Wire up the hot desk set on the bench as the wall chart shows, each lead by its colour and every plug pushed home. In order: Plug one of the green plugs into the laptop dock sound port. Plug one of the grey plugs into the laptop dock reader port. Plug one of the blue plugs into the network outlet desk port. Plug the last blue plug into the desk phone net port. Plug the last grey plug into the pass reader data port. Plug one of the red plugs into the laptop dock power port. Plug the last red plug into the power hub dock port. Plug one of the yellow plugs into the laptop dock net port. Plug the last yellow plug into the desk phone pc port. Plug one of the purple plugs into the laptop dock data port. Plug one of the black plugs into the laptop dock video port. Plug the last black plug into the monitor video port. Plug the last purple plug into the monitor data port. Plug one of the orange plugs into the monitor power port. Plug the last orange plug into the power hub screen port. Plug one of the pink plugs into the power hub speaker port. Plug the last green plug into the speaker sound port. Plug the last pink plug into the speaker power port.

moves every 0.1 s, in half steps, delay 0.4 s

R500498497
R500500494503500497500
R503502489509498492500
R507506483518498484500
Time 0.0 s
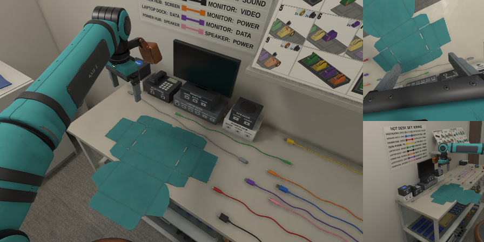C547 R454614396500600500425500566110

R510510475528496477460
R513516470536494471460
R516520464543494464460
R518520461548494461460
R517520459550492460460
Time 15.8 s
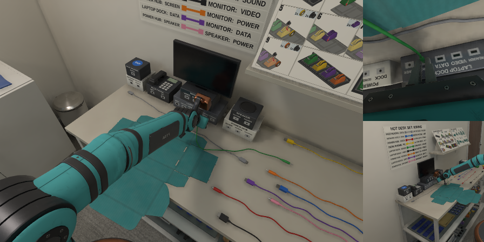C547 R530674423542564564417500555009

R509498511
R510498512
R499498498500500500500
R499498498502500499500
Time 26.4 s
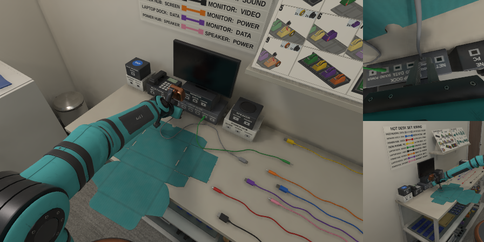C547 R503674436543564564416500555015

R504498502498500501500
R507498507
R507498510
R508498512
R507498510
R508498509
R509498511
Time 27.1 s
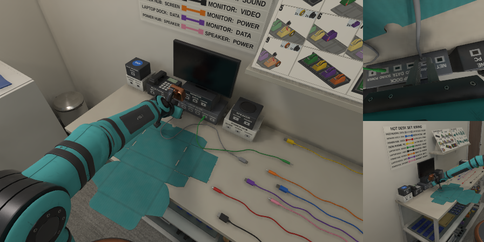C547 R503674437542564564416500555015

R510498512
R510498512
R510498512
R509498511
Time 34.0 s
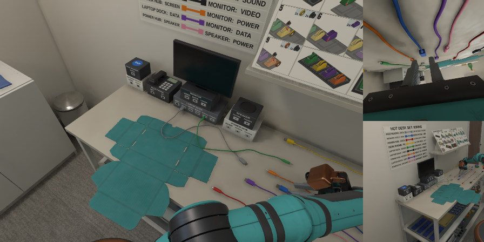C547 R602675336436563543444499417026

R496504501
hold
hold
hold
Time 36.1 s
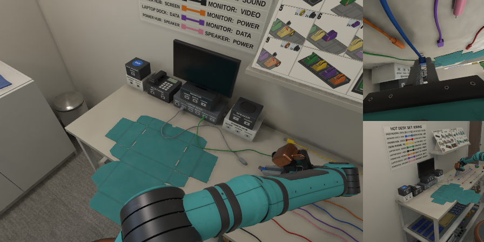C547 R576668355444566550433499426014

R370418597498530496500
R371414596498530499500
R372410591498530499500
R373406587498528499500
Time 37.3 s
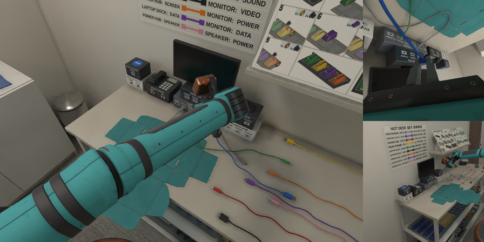C547 R514631399475571566406500465014

R334444527502528500500
R331458526502528500500
R329476527504528501500
R332490532504528500500
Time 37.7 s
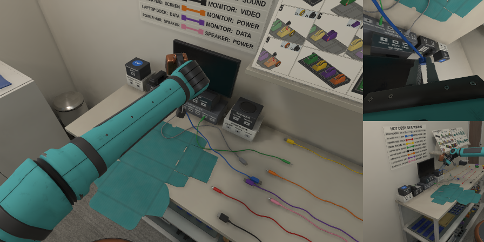C547 R493619406484572568402499478014

R337512543504528500500
R341528553504526500500
R352550572504526500500
R365566585504528500500
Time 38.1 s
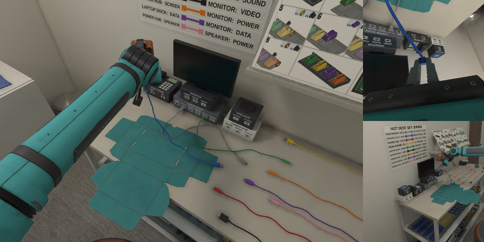C547 R467612411496571570400500494014

R387584600504528500500
R409594612504528499500
R433602620506528499500
R453608627506528501500
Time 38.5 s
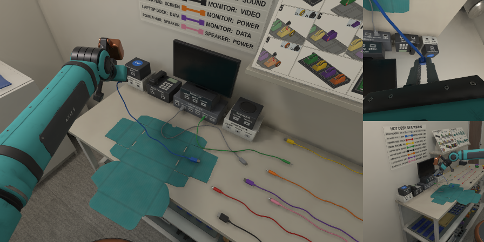C547 R442615419507570571400500510014

R473610631506528500500
R489610635506528498500
R503612635506528498500
R514610634506528498500
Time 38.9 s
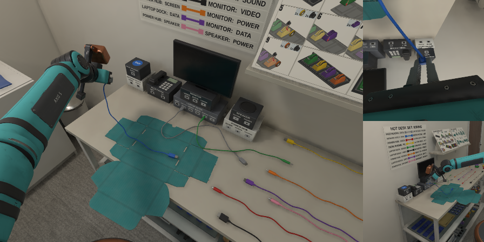C547 R425632439520569570404500528014

R521608626505526498500
R527600618505524497500
R527588597505518497500
R527574574503512498500
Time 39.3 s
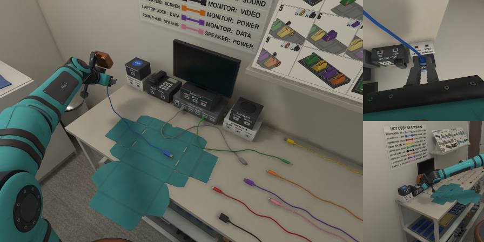C547 R422648458530567568409500540014

R522556547
R517540530502504499500
R510524515
hold
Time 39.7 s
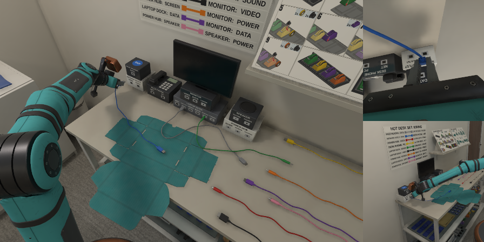C547 R426666478540565565415500553014

hold
hold
hold
hold
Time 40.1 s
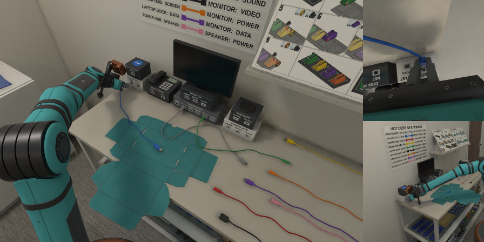C547 R429674485542564564417500555014

R501496497
R502494496
R504494495
hold
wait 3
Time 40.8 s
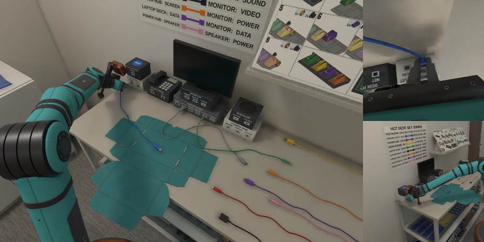C547 R429675485543564564417500555014

R503496501
R505496504
R508496509500498500500
R508496509
R510496508
R510496508500500500500
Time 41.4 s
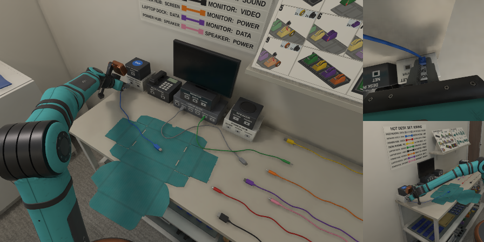C547 R430674485543564564417500555014

R508496509
R508498509
R509498511
R509498511
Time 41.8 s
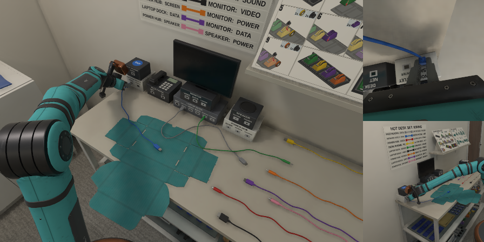C547 R431674487542564564416500555014

R509498511
R510498512
R510498512
R509498511
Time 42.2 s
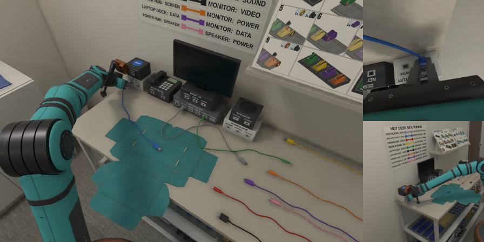C547 R432674488542564564416500555014

R501496497
R501498497
hold
hold
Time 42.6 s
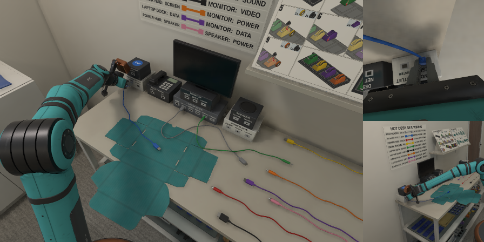C547 R433674489542565564416500555014

hold
hold
R501496497500500500500
hold
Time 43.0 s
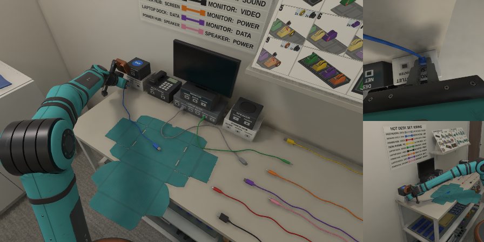C547 R433674489542564564416500555014

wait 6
R501496497500500500515
R501496497500500500508
hold
R495484492
R490468480500502500500
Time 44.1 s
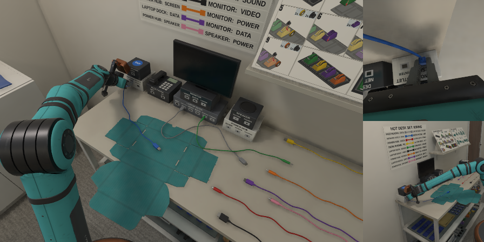C547 R433674489542564564416500554016

R492452458500512500500
R498446435500524500500
R513454415500538500500
R526468400500550500500
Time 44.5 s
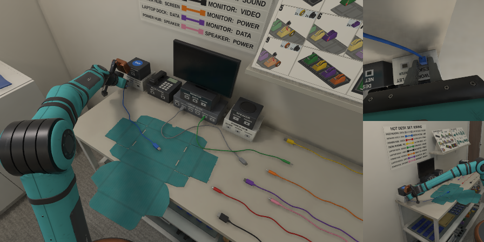C547 R433674489541565564416500554022

R536480392500560500500
R539488385499564501504
R539490384497566500500
R540490382498566499500
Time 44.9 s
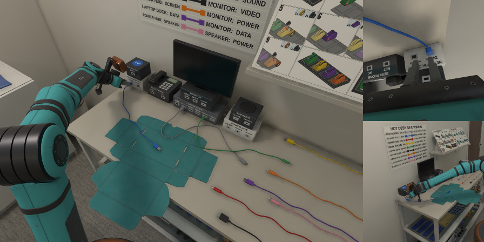C547 R433666479549565558424500565022

R539492383498566499500
R537494384498566499500
R535494383498566499500
R535492381498566499500
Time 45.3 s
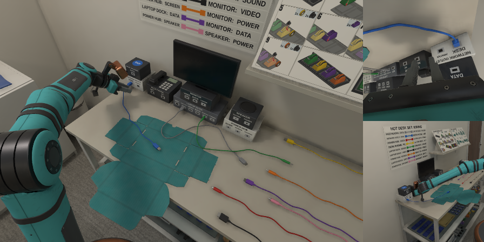C547 R439664461565565538450499587026

R534494380498566500500
R535492381498566500500
R532494381498566498500
R532492382498566498500
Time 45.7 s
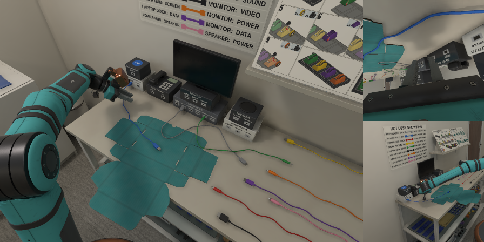C547 R444664443575565513483499599026

R529492383498566498500
R528494382498566499500
R527494390498562501500
R521494399498558501500
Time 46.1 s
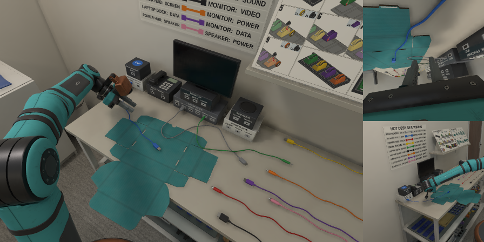C547 R450663425575565486519499598026

R519494417498548501500
R514496434497538499500
R510496457497524500500
hold
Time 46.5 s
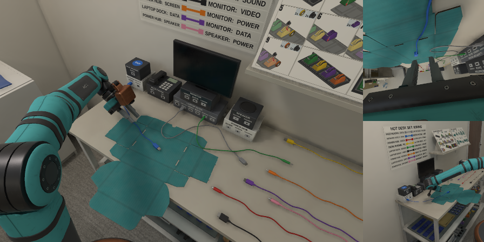C547 R454662407566565461551499586026

R502496490500506500500
R500498494
hold
hold
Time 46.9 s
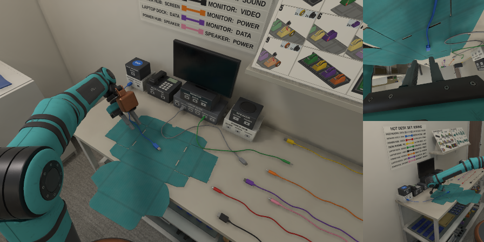C547 R456662397557564448567500574026

R517508489500502500500
R536520477500504500500
R566538463500506500500
R585552450500508500500
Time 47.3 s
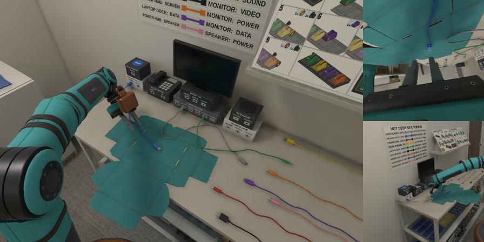C547 R456662397556564448568500573026

R589556448500510500500
R581556451
R559548463501506499500
R538540472
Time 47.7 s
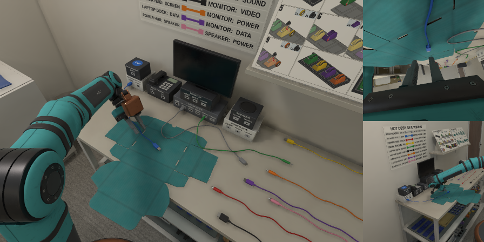C547 R463666393555564446570500572026

R519530482
R510520490500500500500
R505512494
hold
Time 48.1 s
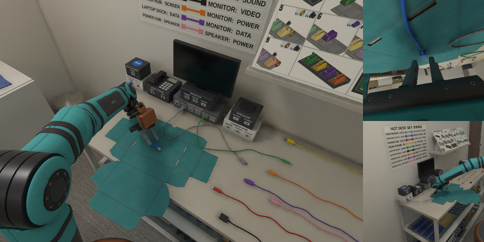C547 R475675386552564444573500568026

hold
hold
R500496497500500500474
hold
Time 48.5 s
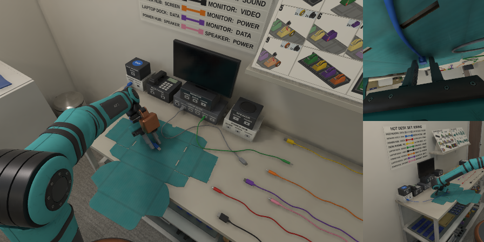C547 R477679385552564444573500568026

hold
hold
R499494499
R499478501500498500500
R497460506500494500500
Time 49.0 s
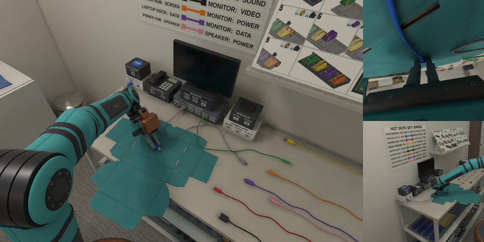C547 R477679385552564444573500568014

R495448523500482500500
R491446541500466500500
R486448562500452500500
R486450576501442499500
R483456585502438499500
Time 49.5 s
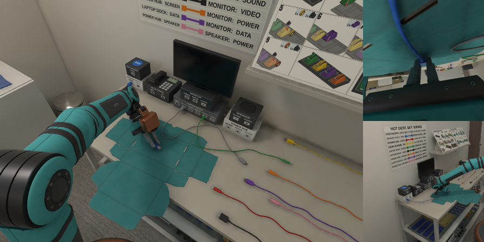C547 R477675385553564444572500569014

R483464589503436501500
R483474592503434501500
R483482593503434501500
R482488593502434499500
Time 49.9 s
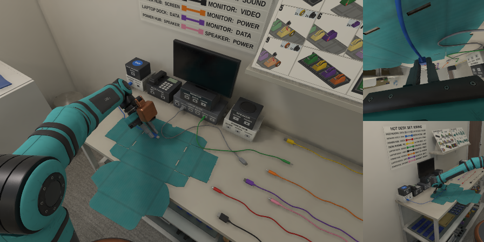C547 R475668394563564456556501583015

R480494596502434500500
R479498596502434500500
R476502596502432502500
R478504595502434502500
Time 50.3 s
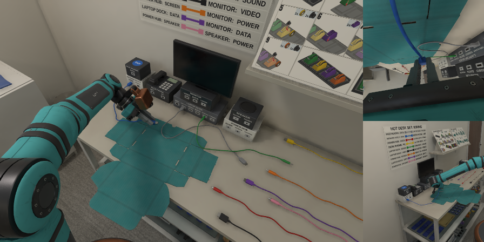C547 R472664408574564481524501597014

R477506594502434502500
R478510595502434500500
R477510595502434501500
R475512593502432501500
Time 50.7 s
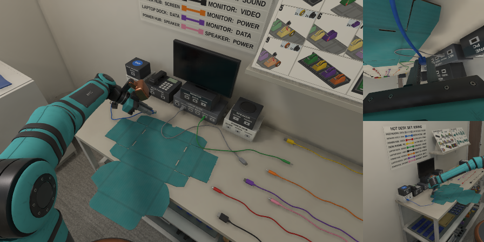C547 R468664426576564512484501599014

R473512592502434501500
R472512589503436499500
R475514584503442500500
R486524574503452500500
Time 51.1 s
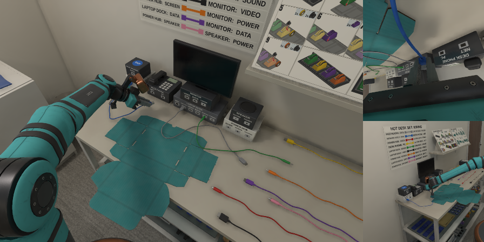C547 R465665440568565534454501589014

R495534562501466501500
R502536544501480502500
R506532528501490502500
R506520513
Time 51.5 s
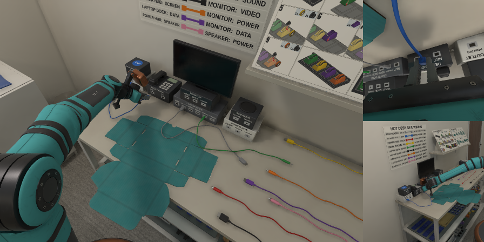C547 R461667454552565556426501568014

hold
hold
R502498499
hold
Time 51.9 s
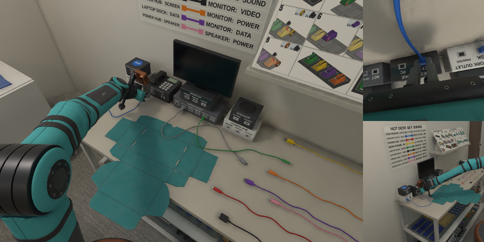C547 R460673463543565563417501556014

hold
hold
hold
R503496501
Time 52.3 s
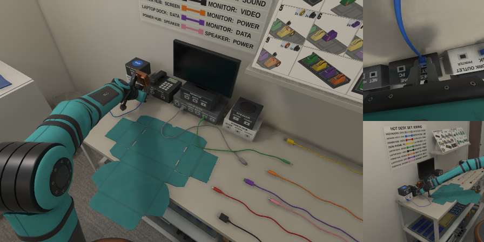C547 R461675464542564564417500555014

R506496506
R508496509502500499500
R508496512
R507496510
R508496509
R508496509
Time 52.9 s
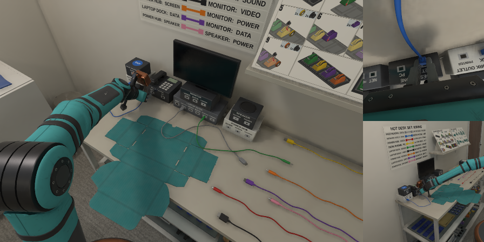C547 R461674464542564564417500555014

R508496509
R509496511
R509496511
R509496511
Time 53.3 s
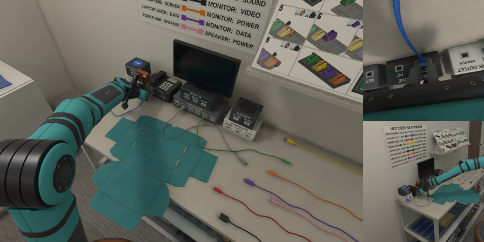C547 R463674467543564564417500555014

R511496512
R511496512
R509496511
R511496512
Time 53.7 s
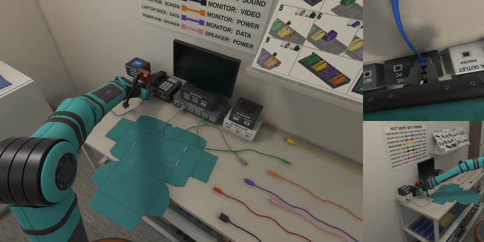C547 R464674468542564564417500555014

R501498497500500500500
R501498497502500499500
hold
hold
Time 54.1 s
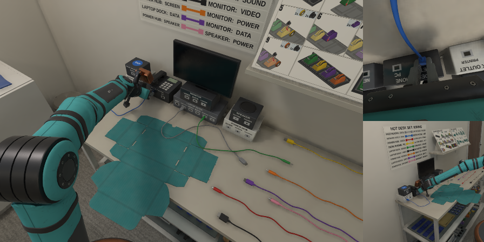C547 R464674469542565563417500555014

hold
hold
R503496498503500501515
R503496498503500501508
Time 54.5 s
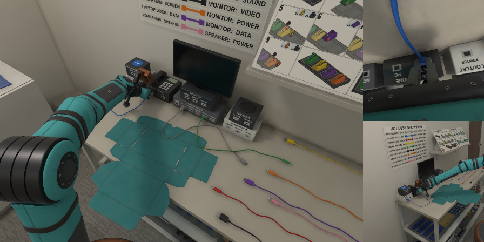C547 R464674469542565564417500555014

hold
R496482491
R491464479
R506448455500510500500
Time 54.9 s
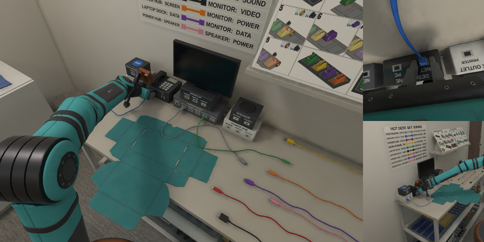C547 R464674469542564564417500555029

R531444431500524500500
R566456412498540501500
R596470401498554501500
R618482394498562501500
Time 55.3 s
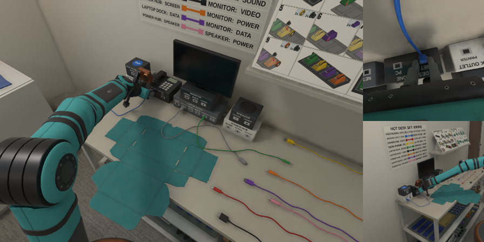C547 R464671466543564564417500556022

R626488389500568500505
R628490386499568499500
R627492385498570499500
R626492384498568499500
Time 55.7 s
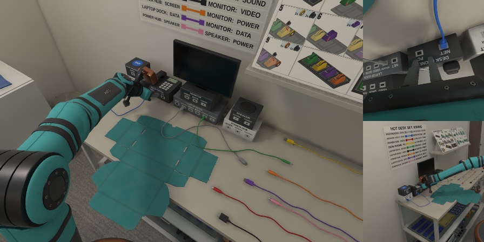C547 R474665454554565554430499572022

R625492385498568499500
R624494384501568498500
R623496382501570498500
R623498382498570498500
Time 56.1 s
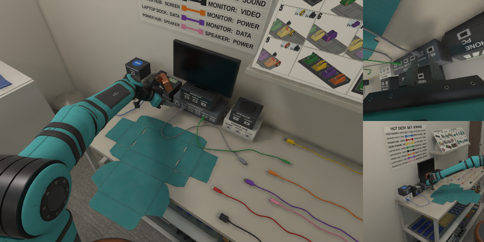C547 R494664437570565530461499592027

R622500382498570498500
R620500384498568498500
R620502384498568498500
R620502386498568498500
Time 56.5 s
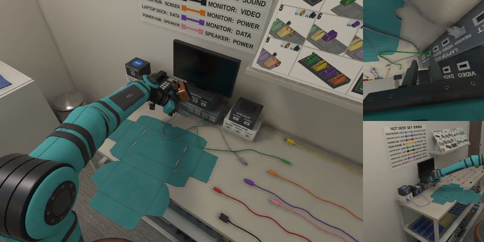C547 R514664419576565504497499600027

R617506388498568499500
R609512396499566498500
R600512406499560498500
R584514423499550498500
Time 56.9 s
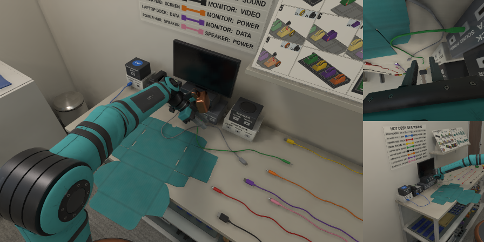C547 R533664401572565475533499594027

R565510440497538500500
R541508462497524500500
R521502479
hold
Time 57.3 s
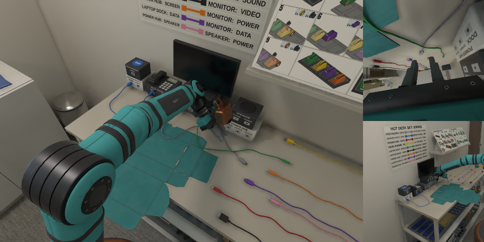C547 R552666383558564450566499575027

hold
hold
hold
hold
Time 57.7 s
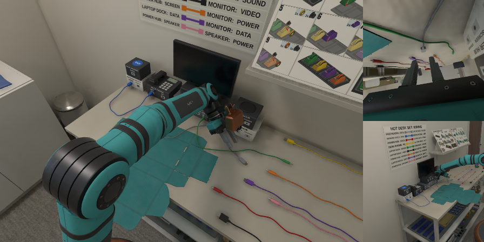C547 R557667379552564444573500568027

hold
R499500499
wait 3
R515510484501504499500
R530522468501508499500
